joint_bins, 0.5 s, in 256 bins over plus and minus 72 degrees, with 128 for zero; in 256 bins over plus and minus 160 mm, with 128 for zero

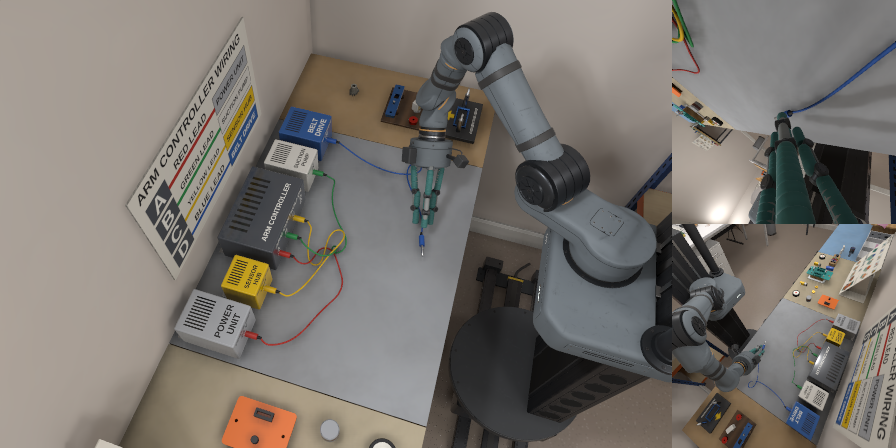R joints 25 14 54 113 -132 -64 117, 416 -85 852, -16 68 -72, 17 -70 -69, 26. Torso joints 765. Camera 413 615 1963, 16 -48 -86, -95 -30 -1

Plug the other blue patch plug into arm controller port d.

127 127 133 126 129 128 126 52 128
